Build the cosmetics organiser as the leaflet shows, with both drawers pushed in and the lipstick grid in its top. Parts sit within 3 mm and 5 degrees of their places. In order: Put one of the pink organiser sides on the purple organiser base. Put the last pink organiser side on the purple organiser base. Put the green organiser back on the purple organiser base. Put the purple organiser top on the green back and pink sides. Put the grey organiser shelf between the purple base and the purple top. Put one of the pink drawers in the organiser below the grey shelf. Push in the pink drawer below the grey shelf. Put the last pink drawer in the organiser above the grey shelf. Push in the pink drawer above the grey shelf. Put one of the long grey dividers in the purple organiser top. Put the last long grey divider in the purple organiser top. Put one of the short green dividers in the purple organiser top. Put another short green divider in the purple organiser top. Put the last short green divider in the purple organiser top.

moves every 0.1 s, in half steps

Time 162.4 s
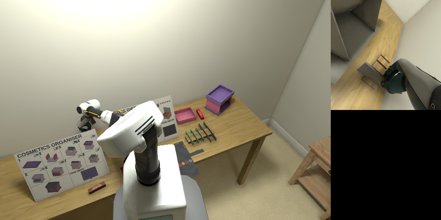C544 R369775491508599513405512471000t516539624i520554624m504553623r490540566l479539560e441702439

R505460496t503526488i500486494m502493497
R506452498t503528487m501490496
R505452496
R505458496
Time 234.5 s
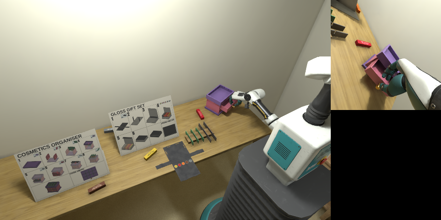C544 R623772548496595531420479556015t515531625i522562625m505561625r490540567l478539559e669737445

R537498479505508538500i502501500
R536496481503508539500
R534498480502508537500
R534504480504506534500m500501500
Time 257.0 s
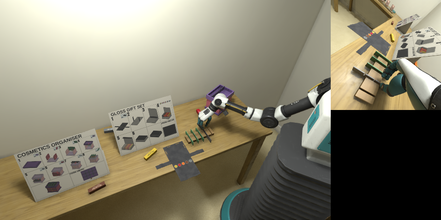C544 R564785506500600500407500462014t515532624i524561625m507561625r490540566l479539560e649730471

R499544496
R499534496
R501520496
R501506496
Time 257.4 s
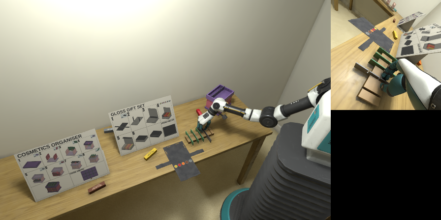C544 R564793505500600500407500462014t515532624i524561625m507561625r490540566l479539560e647729471

hold
hold
Rt500505500i500496500m500495500
hold
Rt500505500i500496500m500494500
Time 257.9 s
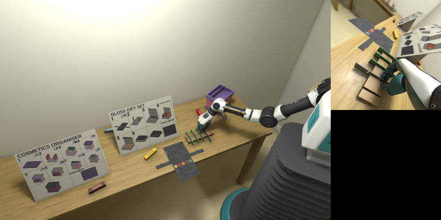C544 R564793505500600500407500462008t515535624i524558625m507557626r490540566l479539560e648729471

Rt500505500i500496500m500494500
Rt500505500i500496501m500494500
Rt500505500i500496501
R501496498t500502499i500497500
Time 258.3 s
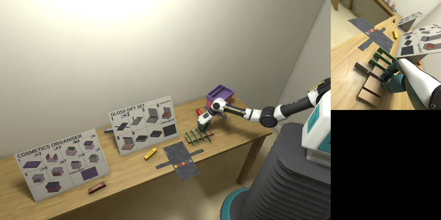C544 R564793505500600500407500462001t515538625i524555626m507553626r490540566l479539560e647729471

R503494497500498500500t501509497i499497498m499495497r500500499l500500499
R503484499t501515494i498495497m499492495r500500497l500500497
R503466499t502519493i498494497m499491495l501500497
R501456498r500500497
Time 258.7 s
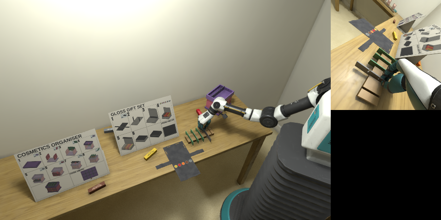C544 R564790505500600500408500462000t515540624i523553625m507552626r490540564l479539557e648729471

R501456498i499493497m498490495r500500497l501501498
R499468497l501501498
R499482497r500500497l500500498
Rl500500498
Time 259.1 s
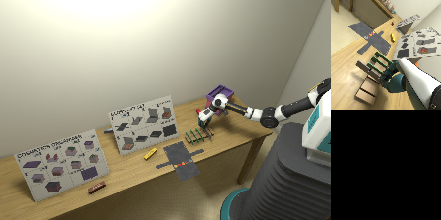C544 R564785505500600500408500462000t515540624i524553625m506552626r490540561l479540555e649730471

Rr500501497l500500498
hold
R503494499500502500500r500501498l500501498
R509480511500508500500
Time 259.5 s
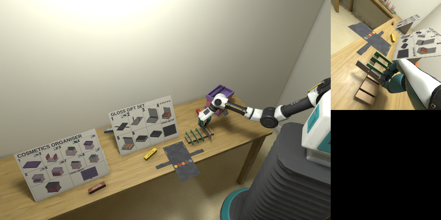C544 R564784505500600500407500462000t515540624i524553625m506552626r490541558l479540552e649730471

R518462527500514500500
R528442548500522500500t501518493r499501499l500501499
R536428563499528502500
R541420573499534502500
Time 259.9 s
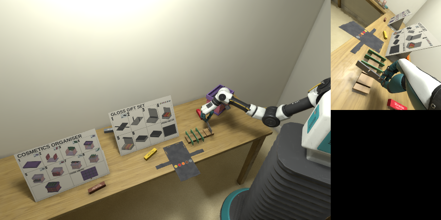C544 R569774515499600500403499476000t515540624i524553625m506552626r490542556l478542551e655731475

R543418572500536500500
R546420575500538500500
R549424578502538501500
R557434581501540503500
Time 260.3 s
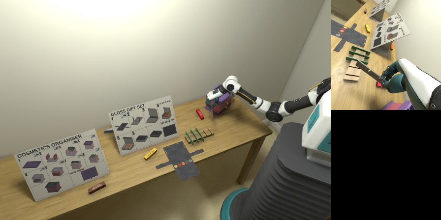C544 R577760529499600500400499499000t515540624i524553625m506552626r490542556l478542551e663731485

R561442582501544503500
R563456587500546500500
R562466591502546501500
R566480592502548501500
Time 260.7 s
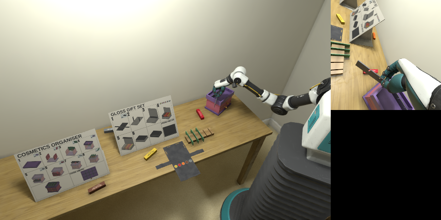C544 R589750547498600501405498530000t515540624i524553625m506552626r490542556l478542551e675727496

R568492591501548503500
R567502588501546503500
R561508580501542503500
R548510563502534501500
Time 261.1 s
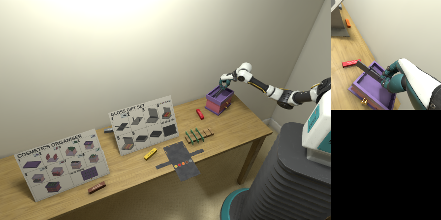C544 R603749566496600502420496559000t515540624i524553625m506552626r490542556l478542551e685723503

R533508541502522501500
R515502518503512499500
hold
hold
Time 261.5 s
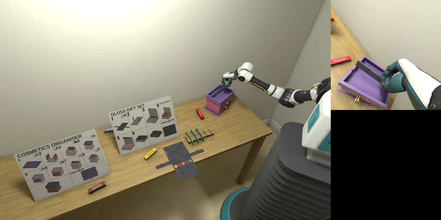C544 R609751574497600503429495571000t515540624i524553625m506552626r490542556l478542551e687722504

hold
hold
R499514497500494500500
R497528497501490498500
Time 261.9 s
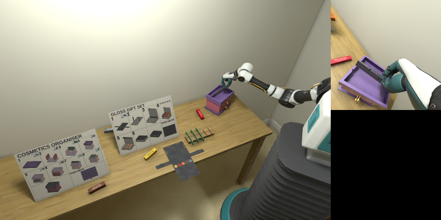C544 R609753574497600503427496569000t515540624i524553625m506552626r490542556l478542551e687722504

R499534497501490498500t500518493i498494498m499489494r500501499
R499528497503494499500
R501516496
hold
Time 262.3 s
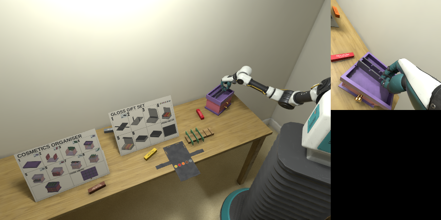C544 R608759574498600504425496566000t515540624i524554625m505552626r490543556l478542551e686724502

hold
R501496498
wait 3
R499494496499496502500
R499492496497494503500
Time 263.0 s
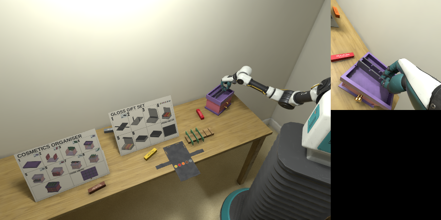C544 R608759574497600504424495565000t515540624i524554625m505552626r490543556l478542551e686724502

R501494496497494503500
R501498498499496504500
R501500496
hold
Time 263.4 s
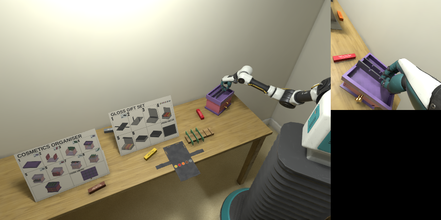C544 R608759574495600502423495563000t515540624i524554625m505552626r490543556l478542551e688723503

hold
hold
hold
R501496498499500502500
R501496498497500503500
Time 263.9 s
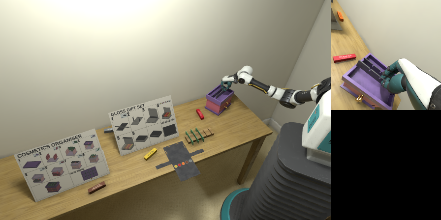C544 R608759573495600502423494563000t515540624i524554625m505552626r490543556l478542551e688723503

R501496498497500503500
R498498499
hold
R498500499
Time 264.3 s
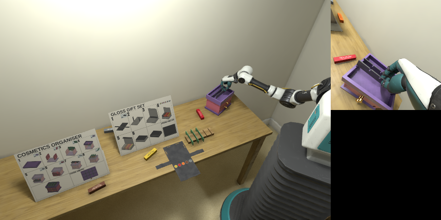C544 R608759574493600501423494563000t515540624i524554625m505552626r490543556l478542551e688723503

R499500497
R502500494
R504500493
R506500494
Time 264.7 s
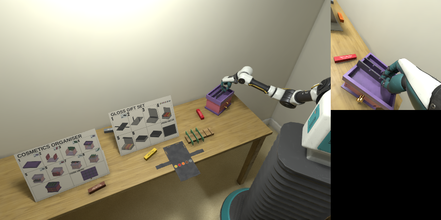C544 R608760573493600501423494563000t515540624i524554625m505552626r490543556l478542551e689723503

hold
R499498497
R496498501
R495498502
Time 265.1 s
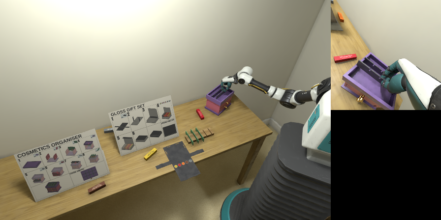C544 R608760573493600501423494563000t515540624i524554625m505552626r490543556l478542551e688723503

R499498502
hold
R505498498
R504498495503500499500
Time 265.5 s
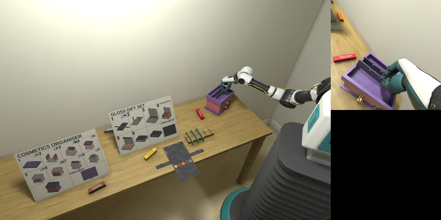C544 R608761574493600501423494563000t515540624i524554625m505552626r490543556l478542551e688723503

R504498495
R502498494503500499500
Rt499517493
R499498497501500498500
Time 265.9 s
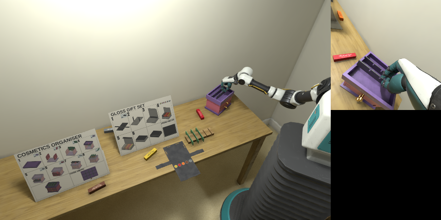C544 R609761574494600502423494563000t514540624i524554625m505552626r490543556l478542551e689724503

hold
R499498497
R499498496
hold
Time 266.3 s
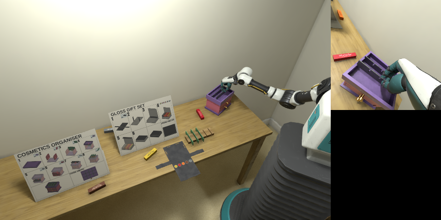C544 R608761573495600502423495563000t514540624i524554625m505552626r490543556l478542551e688724502

hold
hold
R501498496
R499502496
R499506496
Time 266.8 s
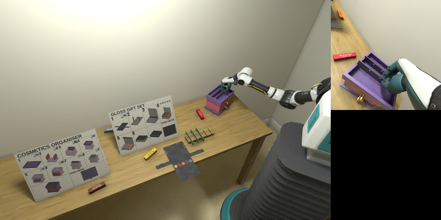C544 R608762573495600502423494563000t514540624i524554625m505552626r490543556l478542551e688724502

R499508496
R499508496
R499508496
R499508496
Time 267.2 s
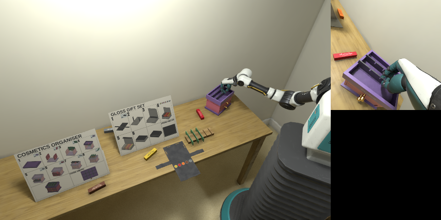C544 R608764573495600502423495563000t514540624i524554625m505552626r490543556l478542551e687725501

R499508497
R499506496
hold
hold
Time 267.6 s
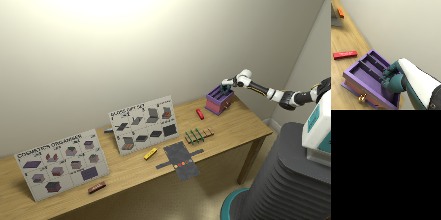C544 R608766573495600502423494563000t514540624i524554625m505552625r490543556l478542551e687725501

hold
Rt500510497i499496499m500494497
R501500496t500501500i500499500m500499500
Rt500498500i500502500m500502500
R501496496t500496500i500504500m500504500
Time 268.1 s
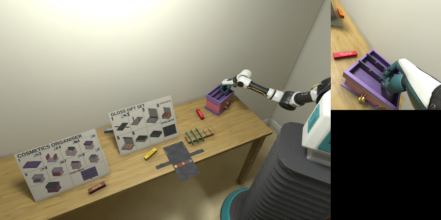C544 R608766573495600502423494563001t514538625i524555626m505553626r490543556l478542551e687725501

R501474496t500493499i500508499m500509499r500499502l500499501
R496452492500496500500t501494500m500509500r500499504l500498504
R477444469501486498500t501497500i500503500m501505500l501497504
R455452440501474498500r500499506l501499505
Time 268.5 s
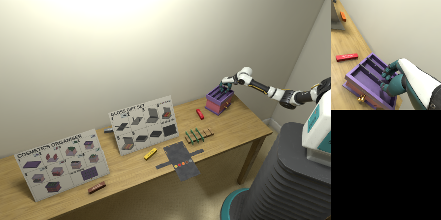C544 R608760572495600502421495562015t514532624i524562625m505562626r490542559l478540553e687724502

R439468420501466498500r500500504
R432486409501462498500m500499500r500501503l500500503
R432504403499462497500r500500502
R434514402499462497500l500500502
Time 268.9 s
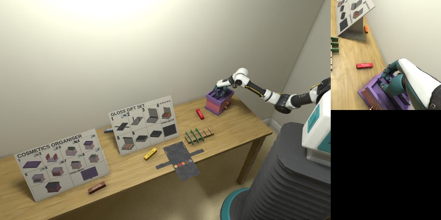C544 R593756553496600501408496538014t515532624i524561625m506561626r490542564l478539558e678728495

R436520402499462497500
R436522402501462498500r500499501l501500501
R437528405500462500500
R437532405498462499500r500499501
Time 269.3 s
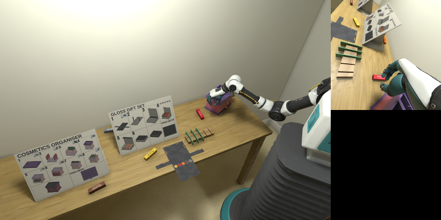C544 R580761533498600500401497511014t515532624i524561625m506561626r490540565l479539559e666732484

R438536409499462497500
R439540412501464498500
R444546411501464498500
R448550410501466498500
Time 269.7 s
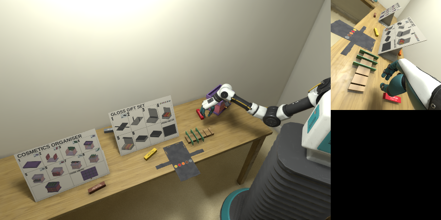C544 R569769517499600500401499488014t515532624i524561625m506561626r490540566l479539560e653731474

R451552416500470500500
R452550423502472501500
R465540442502478501500
R476526458502484501500
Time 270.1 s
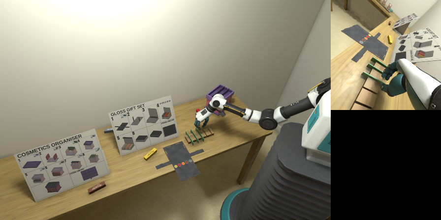C544 R558781500500600500406500465014t515532624i524561625m506561626r490540566l479539560e644728466

R489512477500492500500
hold
hold
hold
hold
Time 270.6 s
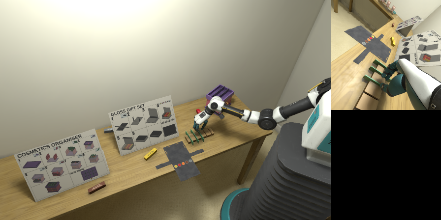C544 R556783497500600500408500462014t515532624i524561625m506561626r490540566l479539560e643727465

R503520497
R505542498499500502500
R503550497
R501540498
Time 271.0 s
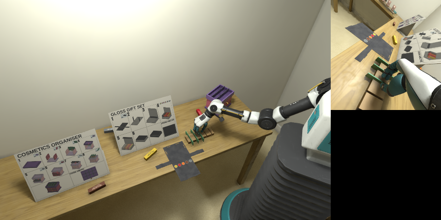C544 R556790497500600500408499462014t515532624i524561625m506561626r490540566l479539560e643727466

R501520498
R501504498
hold
hold
Rt500505500i500495500m500495500
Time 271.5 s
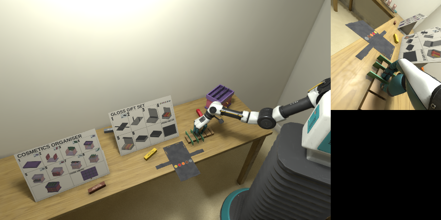C544 R556793497499600500408499462014t515532624i524561625m506561626r490540566l479539560e642727466

hold
Rt500505500i500494500m500494500
Rt500505500i500494500m500494500
Rt500505500i500494500m500494500
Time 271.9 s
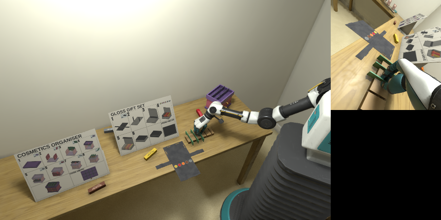C544 R556793497499600500408499462002t515537625i524554626m506554626r490540566l479539560e642727466

Rt500506500
Rt501505498i499497499m500498498
Rt501512495i499495497m500495496r500501498l500500498
Rt502518492i498492496m499492495r500500497
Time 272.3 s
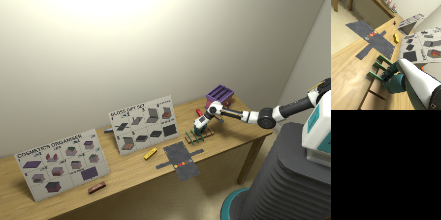C544 R556793497499600500408499462000t515538624i524552625m507552625r490540565l479539558e642727466

R503496499t502518493r500500497l501500497
R503484497r500500497
R503466497r500500497l501501498
R501456496r500500497l500500498
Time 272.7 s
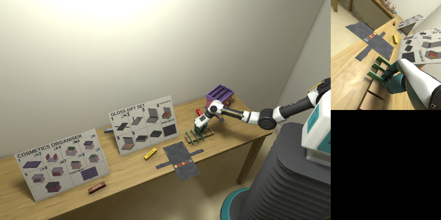C544 R557790497499600500408499462000t515539624i524552625m506552625r490540561l479540555e643728466

R501456498
R501468498r500501497l500500498
R501482498
Rr500501498l500501498
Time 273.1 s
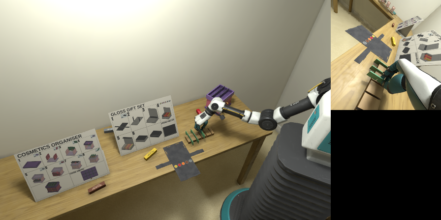C544 R557785497499600500408499462000t515539624i524552625m506552625r490541558l479540553e644728465

hold
Rr500501498l500501498
R502494501
R513486513
R526474528i498492497r499502499l500501500
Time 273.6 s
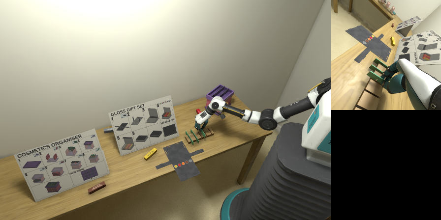C544 R557784498499600500408499462000t515539624i524552625m506552625r490542556l478541551e644728466

R544460545500498500500
R555448555497498501500
R565440564497498501500
R567440563497496501500
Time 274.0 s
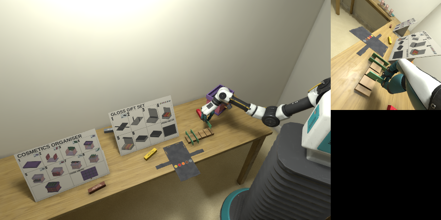C544 R570773511498600499408498461000t515539624i524552625m506552625r490543555l478542551e653731474

R567442563
R569442564500496500500
R572444562
R571444564498496499500
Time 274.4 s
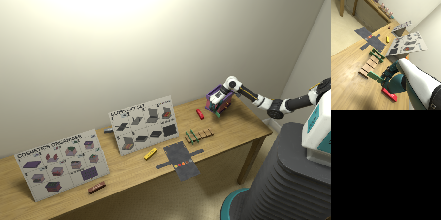C544 R584762524498600499409498458000t515539624i524552625m506552625r490543555l478542551e665730488

R573450565
R574454569
R577460573499498502500
R579464573499496502500
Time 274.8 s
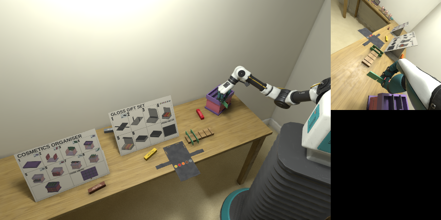C544 R600753539497600498410497457000t515539624i524552625m506552625r490543555l478542551e680723503

R580472574
R578476575
R579482573
R581488572
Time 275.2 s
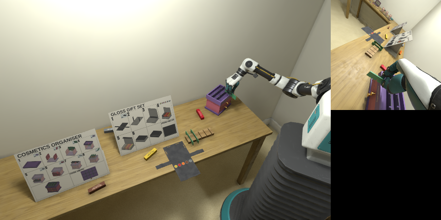C544 R614750553497600498410497456000t515539624i524552625m506552625r490543555l478542551e693711514

R582496568499502502500
R585500567
R585500561
R576498549500502500500
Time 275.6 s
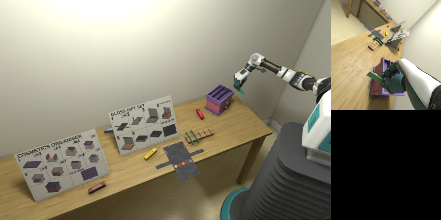C544 R633750569496600497410495457000t515539624i524552625m506552625r490543555l478542551e702702519

R562500536502502501500
R542500525502502501500i497491496
R521500512
hold
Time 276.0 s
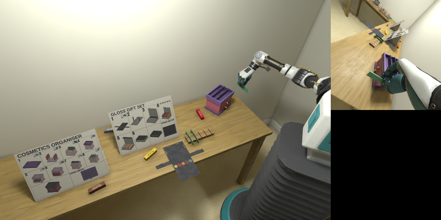C544 R641750574495600498409495458000t515539624i523552625m506552625r490543555l478542551e705698520

hold
R499496496500500500500
hold
hold
B499499504
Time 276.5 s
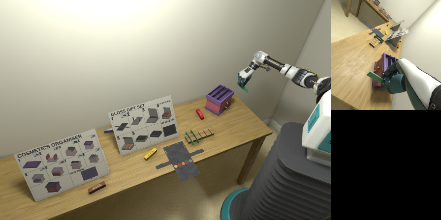C544 R641750574495600498409495458000t515539624i523552625m506552625r490543555l478542551e705698520

B498495516
B497489533
B495483550
B494480561
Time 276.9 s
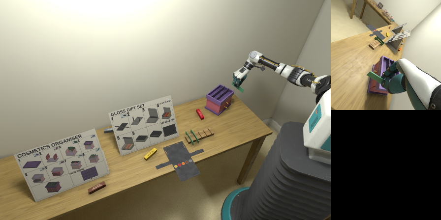C544 R629750573496600498414495450000t515539624i523552625m506552625r490543555l478542551e698698526

B493478566
B493478565
B493479562
B495484550
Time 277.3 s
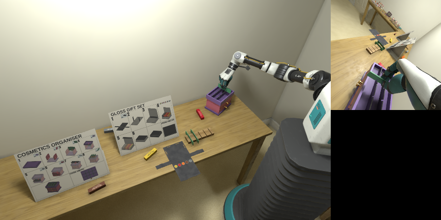C544 R604751570496600496425495435000t515539624i523552625m506552625r490543555l478542551e681698536

B497488537
B498494519
hold
hold
